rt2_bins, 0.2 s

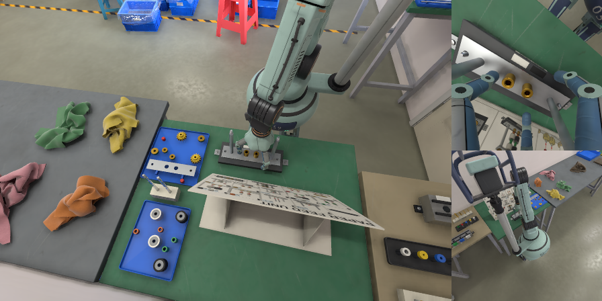R 248 -91 803, 0 0 -100, -4 100 0, 102, tips 0 -59 147, 51 29 147, -51 29 147. Base. Camera 617 -118 1484, -47 -11 -88, -18 98 -3

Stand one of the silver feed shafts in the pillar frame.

0 128 127 151 128 128 128 69 128 128 128 128 128 128 128 128 128 128 128 128
